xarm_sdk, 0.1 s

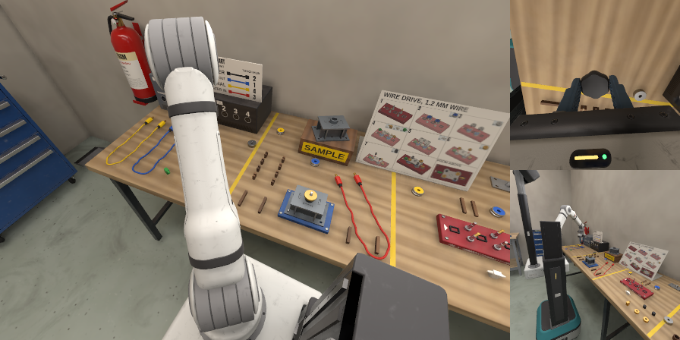R 416 -453 173, 1 -1 -100, 32 -95 1, 42. Base. Head -64 48. Camera -41 79 720, 29 -60 -75, -90 -44 0
arm.set_servo_cartesian([415.8, -452.7, 172.7, 179.4, -0.1, 18.8])
arm.set_gripper_position(321)
base.move(0.0, 0.0, 0.0)
head.move(-63.7, 48.2)

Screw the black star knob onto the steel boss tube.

arm.set_servo_cartesian([358.6, -445.3, 172.6, 179.4, -0.1, 25.3])
arm.set_gripper_position(244)
base.move(0.2, 0.0, 0.0)
